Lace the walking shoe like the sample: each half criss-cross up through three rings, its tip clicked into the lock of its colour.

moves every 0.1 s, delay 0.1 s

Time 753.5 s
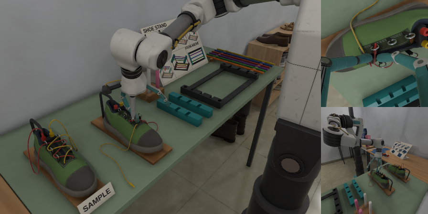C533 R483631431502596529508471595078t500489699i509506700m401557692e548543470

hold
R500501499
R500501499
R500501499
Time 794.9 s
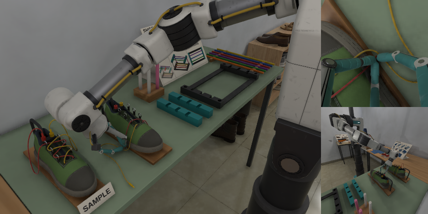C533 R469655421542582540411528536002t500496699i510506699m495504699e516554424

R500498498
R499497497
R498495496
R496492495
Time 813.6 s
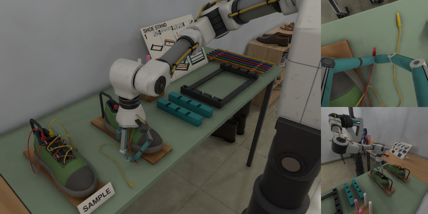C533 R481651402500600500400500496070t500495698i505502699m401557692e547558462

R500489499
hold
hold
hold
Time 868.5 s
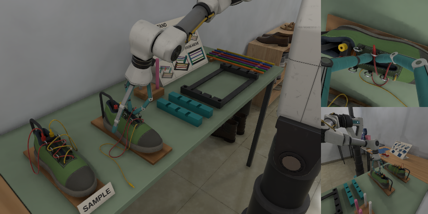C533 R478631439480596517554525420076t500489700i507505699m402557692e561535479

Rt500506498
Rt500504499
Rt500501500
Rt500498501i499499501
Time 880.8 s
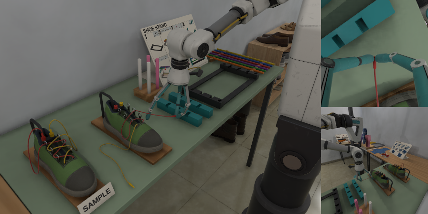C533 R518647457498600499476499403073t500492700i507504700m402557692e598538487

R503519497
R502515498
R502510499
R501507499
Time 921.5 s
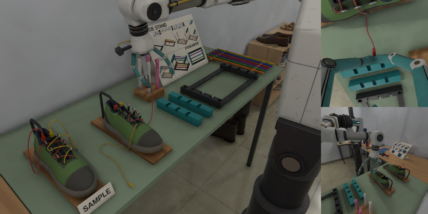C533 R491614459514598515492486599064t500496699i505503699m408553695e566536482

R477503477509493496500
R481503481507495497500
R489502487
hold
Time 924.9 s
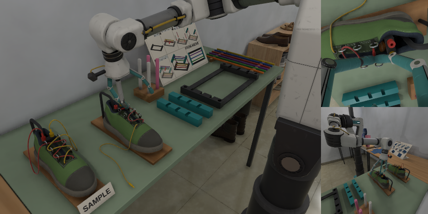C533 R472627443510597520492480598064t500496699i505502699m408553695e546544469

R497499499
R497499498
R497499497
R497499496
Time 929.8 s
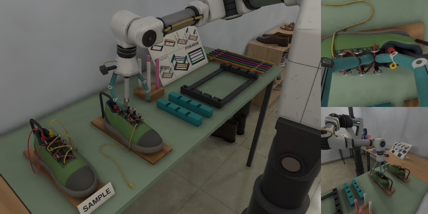C533 R470629442489599505481493598069t500492699i507504699m408553695e561547476

Rt500496502
Rt500496502
Rt500498501
R501499499501500500500t500501500
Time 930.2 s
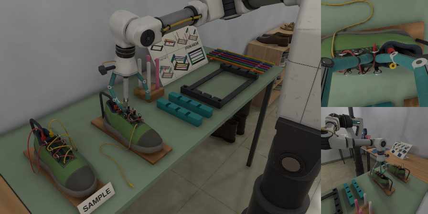C533 R470629441491599506482493598071t500489701i507504699m408553695e560546476

Rt500503498
Rt500505497
R500499499501501499500t500505497
Rt500501499
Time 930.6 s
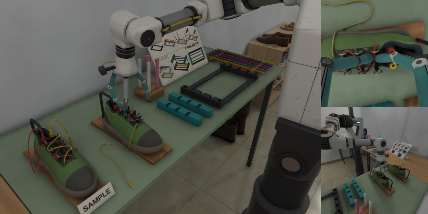C533 R470629442491599507482492598069t500492699i507504699m408553695e560546476

Rt500498501
hold
hold
hold
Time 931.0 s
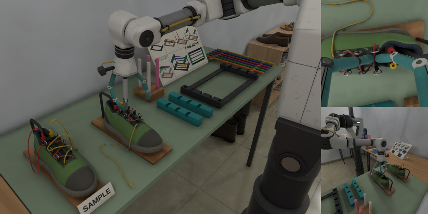C533 R470629442492599507483492598069t500492699i507504699m408553695e559546475

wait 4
R499499498499499501500
hold
R499499497498499502500
R499499497498500502500
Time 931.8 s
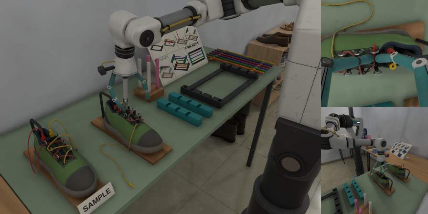C533 R470629441491599506482492598069t500492699i507504699m408553695e559546476

R498500497498500503500
hold
R499499497498500502500
R499498497499500502500
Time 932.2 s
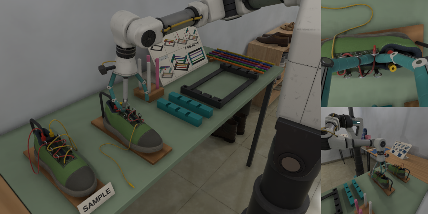C533 R469629441488599504482494598069t500492699i507504699m408553695e561547476

hold
R499499498
Rt500499501
hold
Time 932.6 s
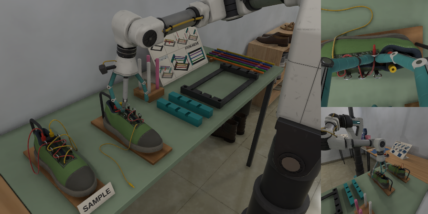C533 R469629440487599503482494598069t500492699i507504699m408553695e562547476

R500499499t500498502
hold
hold
hold
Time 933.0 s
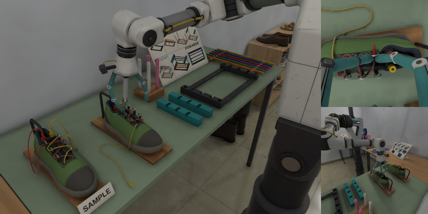C533 R469629441487599503482494598069t500491700i507504699m408553695e562547476

Rt500498499
Rt500499498
R500499498t500498498
Rt500499499
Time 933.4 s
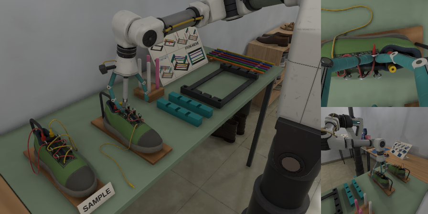C533 R469629441487599503482495598070t500491699i507504699m408553695e562547476

Rt500500501
Rt500502501
Rt500503501
Rt500503501
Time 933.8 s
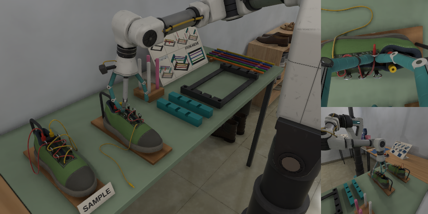C533 R469629440487599503482494598069t500491699i507504699m408553695e561547476

Rt500502501
Rt500500501
Rt500501500i498498501
hold
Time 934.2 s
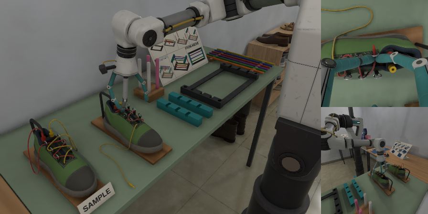C533 R469629440487599503482495598068t500493700i507505699m408553695e561547476

Rt500501498i497498500
Ri496497499
Rt500501498i496496498
Ri496496497
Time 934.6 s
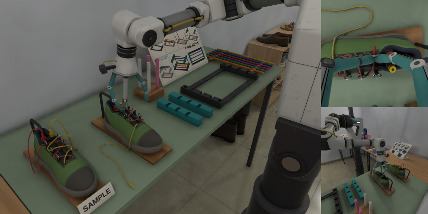C533 R468629440487599503482494598067t500494699i506504700m408553695e561547476

Rt500501500
Rt500500502i499498498
Rt500503501i503499500
hold
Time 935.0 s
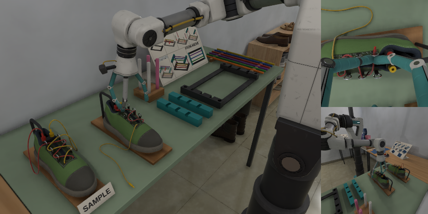C533 R469629440487599503482494598064t500494699i503502698m408553695e562547476

Rt500499500i503502502
Rt500497499
Rt500496499
Rt500498500i502500502
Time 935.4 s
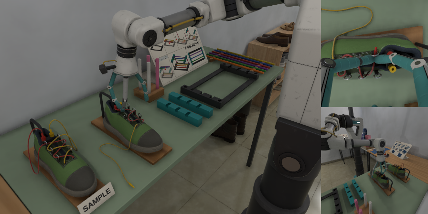C533 R469629441487599503482494598067t500493699i505504699m408553695e562547476

Rt500500501i502498502
Rt500503501
R500499498499499500500t500504501i502496500
R500500499499496500500i501496498
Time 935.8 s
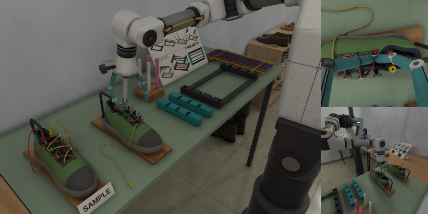C533 R469629441487599503482494598067t500493700i506504701m408553695e562547476

R500500499499493500500t500501500i503496498
R499500499500490500500t500499499
R499500498500490500500t500497499i503496499
R499500498500491500500t500498499
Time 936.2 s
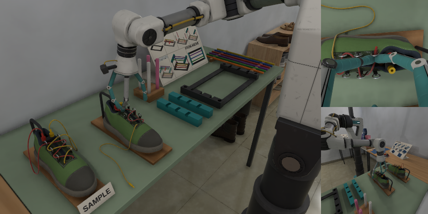C533 R468629441487599501474495597066t500495699i506503699m408553695e562547477

R499500497500494500500t500499500i502497501
R500499498500501500500i501498501
Ri499497501
Ri499498501
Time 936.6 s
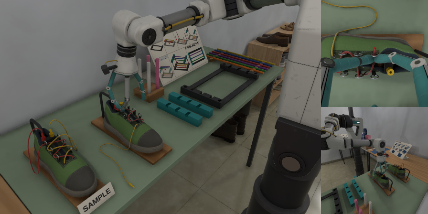C533 R468629441486599500470495595067t500493699i505502699m408553695e562547477

Ri499499501
Rt500501500i500500501
Ri501501501
Rt500501501i502501500
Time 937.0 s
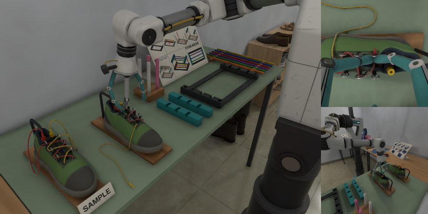C533 R468629440486599501471495596066t500494699i504503700m408553695e562547477

Rt500501501i503501499
R500499499i504501499
Ri504500499
hold
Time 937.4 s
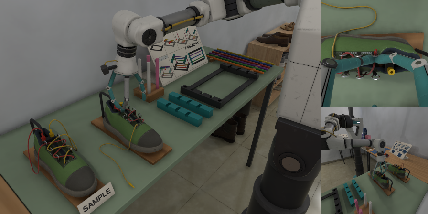C533 R468629440486599501471496596067t500495700i506504699m408553695e562547477

Rt500498498i498498501
R501499500t500496499i497496501
Rt500497499i497496501
R502499500t500499500i498498500
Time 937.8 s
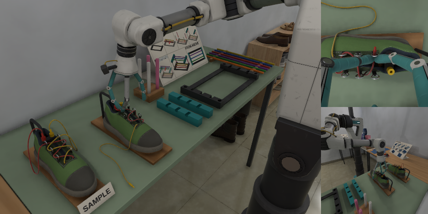C533 R468629441486599501471496596067t500493699i505503700m408553695e562547477

R502498500t500502500i500501500
hold
hold
hold
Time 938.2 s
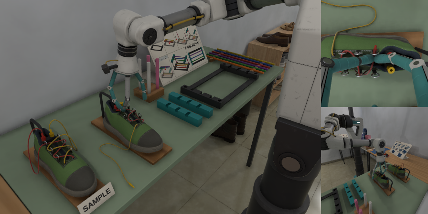C533 R469629441486599501471496596067t500493699i505503700m408553695e563547477

hold
Rt500499500i502501499
hold
Ri502501500
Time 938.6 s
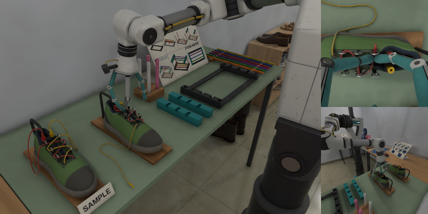C533 R469629441486599501471496596068t500492699i506503699m408553695e563547477

hold
hold
hold
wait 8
Rt500495500i504502500m490506494
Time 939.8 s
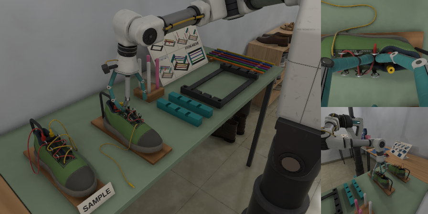C533 R469629441486599501471496596069t500492699i508504700m408553695e563547477

hold
Rm490506494
Rm492504495
Rm494503496
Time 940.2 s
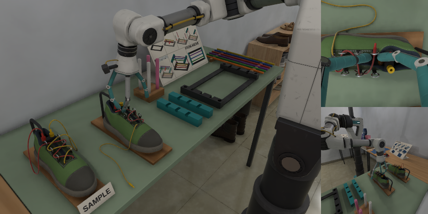C533 R469629441486599501471496596084t500487699i511506700m397560689e563547477

Rm495503497
Rm497502498
Rm497502498
hold
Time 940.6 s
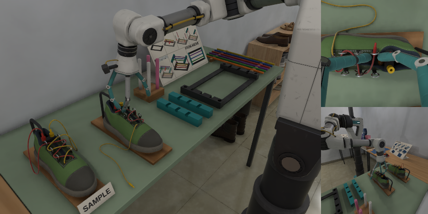C533 R469629441486599501471496596089t500487699i511506700m391563685e563547477

hold
R500497499
R501495499
R501491500497501502500
